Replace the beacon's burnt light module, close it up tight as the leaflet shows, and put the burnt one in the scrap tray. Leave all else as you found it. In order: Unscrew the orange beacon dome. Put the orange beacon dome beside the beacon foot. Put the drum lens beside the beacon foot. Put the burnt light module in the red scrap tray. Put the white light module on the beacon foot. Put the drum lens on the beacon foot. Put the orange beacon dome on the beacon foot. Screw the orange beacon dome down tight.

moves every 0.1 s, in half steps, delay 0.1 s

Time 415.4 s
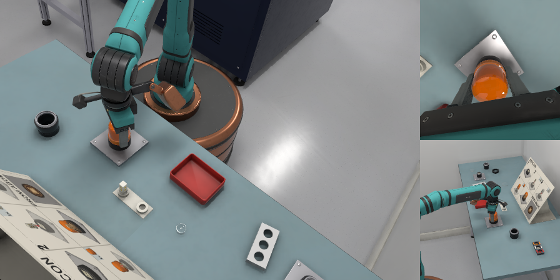C552 R474707404501600500452500588056

R501494503498466499500
hold
hold
hold
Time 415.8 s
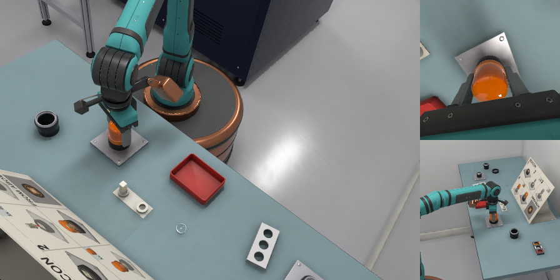C552 R474707404501600500436501577056

hold
hold
R501498503500500500515
hold
hold
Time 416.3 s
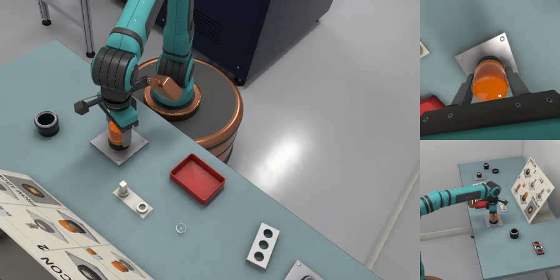C552 R474707404501600500436500577069

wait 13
R501498503
hold
hold
hold
hold
hold
hold
hold
hold
hold
R501498503500514500500
R501498503500538500500
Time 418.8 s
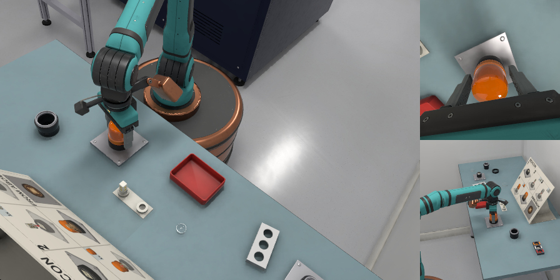C552 R474707404501600500436500577071

R499496502500562500500
R499496502500576500500
R499496502500580500500
R501498503500582500500
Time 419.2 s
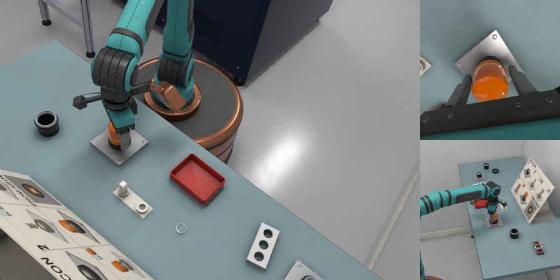C552 R474707404501600500459500591071

R501498503500582500500
R501498503498582499500
R501496503498580499500
R501496503498580499500
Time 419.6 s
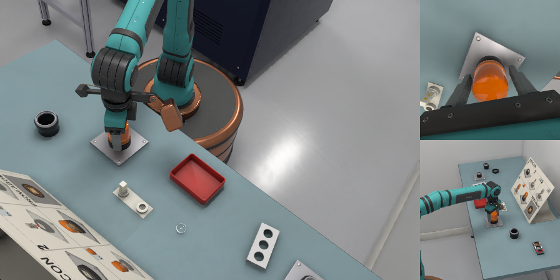C552 R474707404501600500505500600071

R501496503500580500500
R501498503500582500500
R501498503500582500500
R501498503500582500500
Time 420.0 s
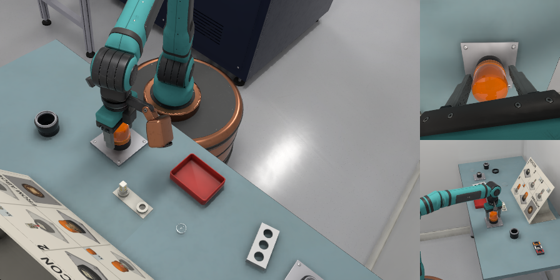C552 R474707404501600500549500587071

R499496502500580500500
R499496502500580500500
R501496503500580500500
R499498504500582500500
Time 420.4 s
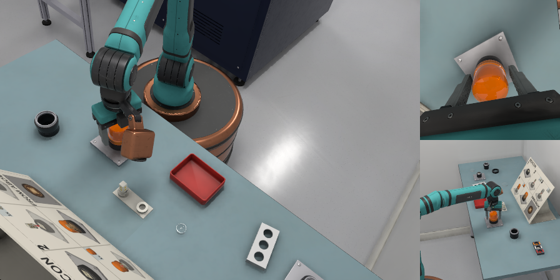C552 R474707404501600500583499556071

R499498504499582502500
R501498503499582502500
R502496501500582500500
R502496501500580500500
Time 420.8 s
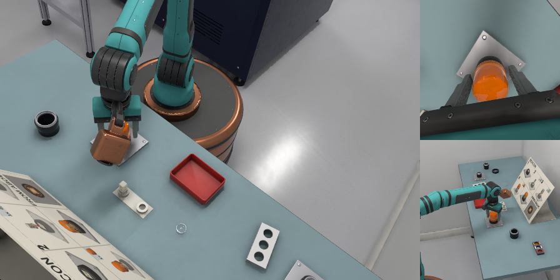C552 R474707404501600499599499513071

R501498503500580500500
R501498503500580500500
R501498503500582500500
R499498502500582500500
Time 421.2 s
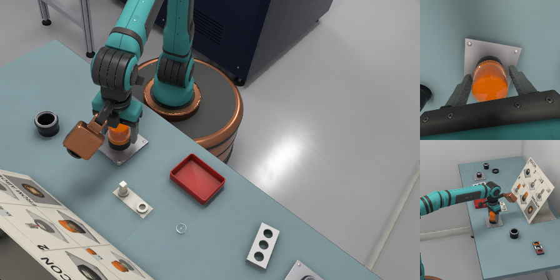C552 R474707404501600499595499467071

R499498502502582501500
R501496503502568501500
R501496503
R501496503500518500500
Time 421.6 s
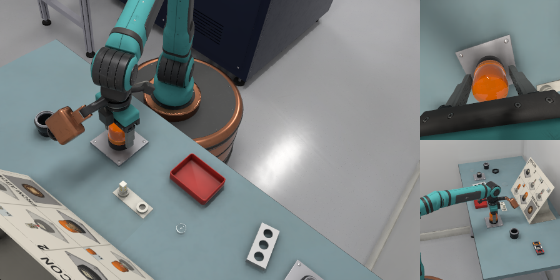C552 R474707404500600500570499429071

hold
hold
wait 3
R501498503500500500494
hold
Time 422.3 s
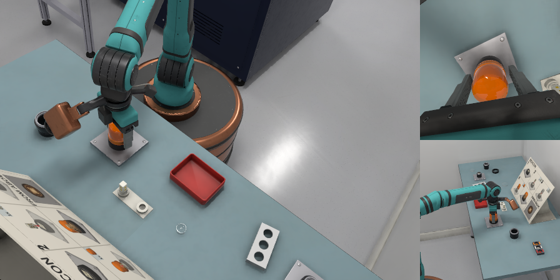C552 R474707404500600500565500424071

R501498503500500500494
hold
R501496503500500500494
hold
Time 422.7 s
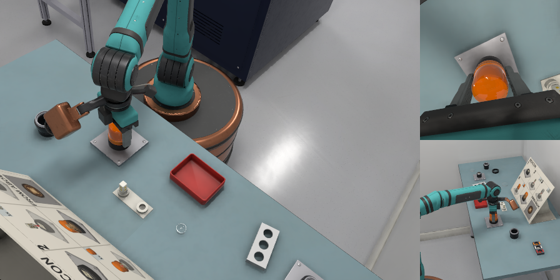C552 R474707404500600500565500424059

R501496503500500500494
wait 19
R501496503500482500500
R501496503500450500500
R501496503500422500500
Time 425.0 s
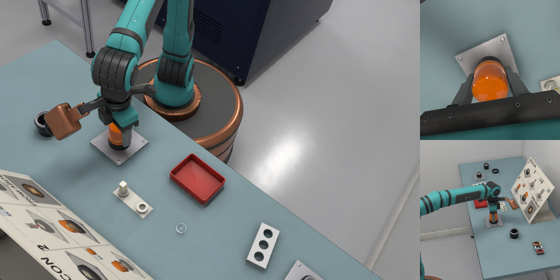C552 R474707404500600500568500427056

R501496503498404499500
R501496503498398499500
R501496503497396501500
R501496503497396501500
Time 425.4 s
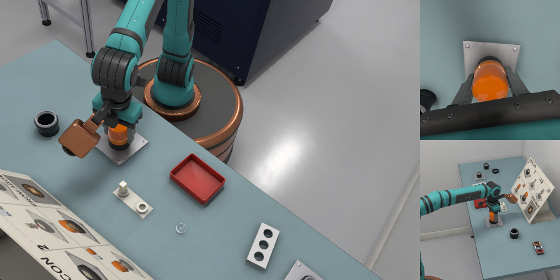C552 R474707404500600500596500471056

R499496502498396499500
R499496502500394500500
R499496502500394500500
R499496502500394500500
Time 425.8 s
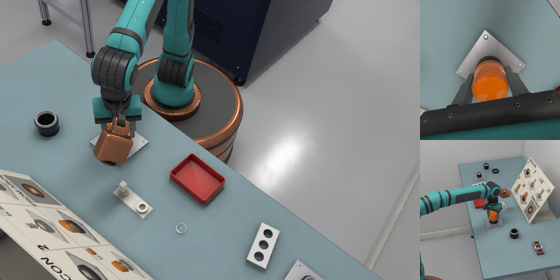C552 R474707404500600500595500530056

R498496503500396500500
R499496504498396499500
R499496504498396499500
R499496504500394500500
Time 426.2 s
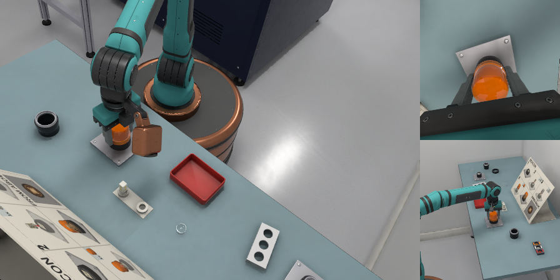C552 R474707404501600500562500579056

R499496502499394502500
R499496502499394502500
R499496502499396502500
R499496502497396501500
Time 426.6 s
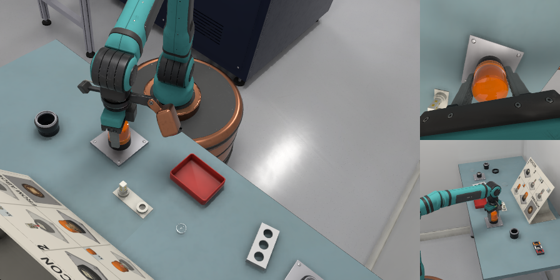C552 R474707404501600500506500600056

R499496502497396501500
R502496501497396501500
R502496501497412501500
R502496501498444499500
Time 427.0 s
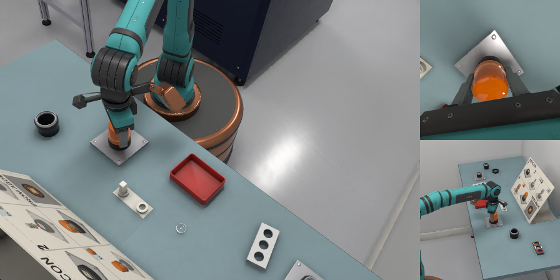C552 R474707404500600500450500587056

hold
hold
hold
hold
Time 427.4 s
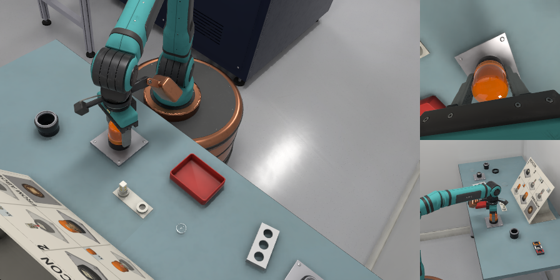C552 R474707404500600500436500577056

R501498503500500500500
R501496503
hold
hold
R501494503
hold
hold
R501498503
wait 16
R501498503500500500515
hold
hold
hold
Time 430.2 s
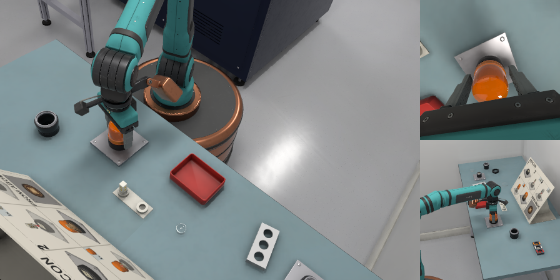C552 R474707404500600501436500577071

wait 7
R501496503
R501494503
hold
R501494503
hold
R501494503
hold
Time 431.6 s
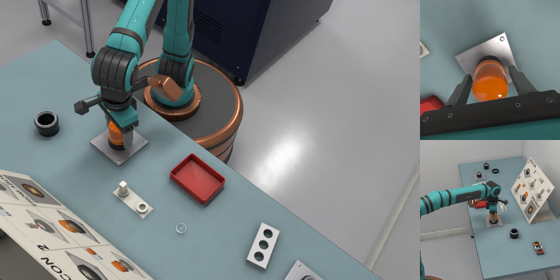C552 R474706404500600501436500577071

hold
hold
R501498503500504500500
R501498503500526500500
R501498503500550500500
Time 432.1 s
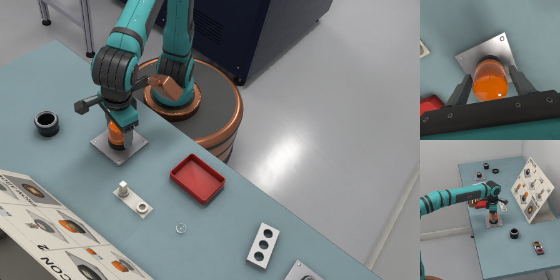C552 R474706404500600501436500577071

R501498503500570500500
R501496503500578500500
R499496502500582500500
R498496503500582500500
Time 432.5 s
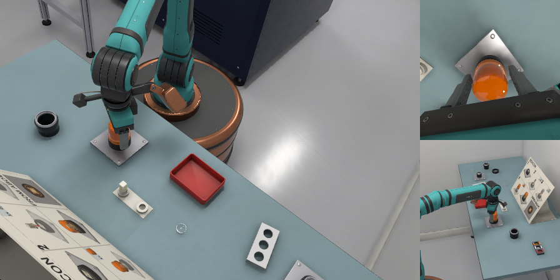C552 R474706404501600501464499593071

R499498504498582499500
R499498504498582499500
R501498503500580500500
R501496503500580500500
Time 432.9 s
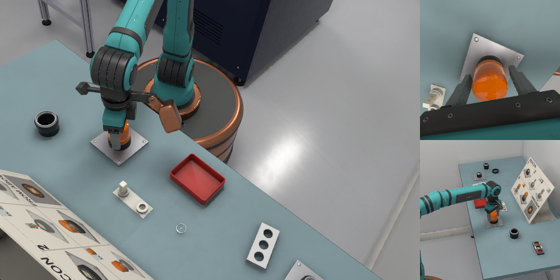C552 R474706404501600500511499599071

R502498501500580500500
R501496503500582500500
R501498503500582500500
R499498502500582500500
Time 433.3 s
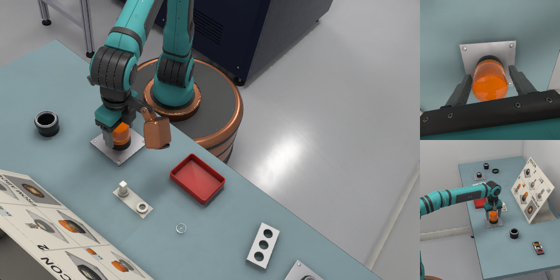C552 R474706404501600500554499584071

R499498502500580500500
R501496503499580502500
R501496503499580502500
R501496503499582502500
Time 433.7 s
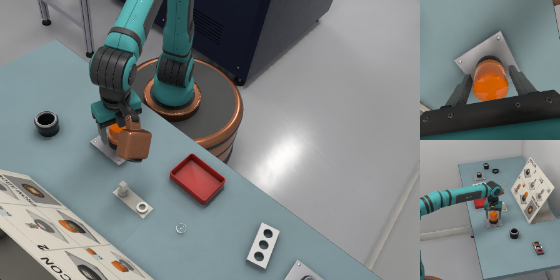C552 R474706404502600500586499551071

R501498503500582500500
R499498502500582500500
R501498503500582500500
R501496503500582500500
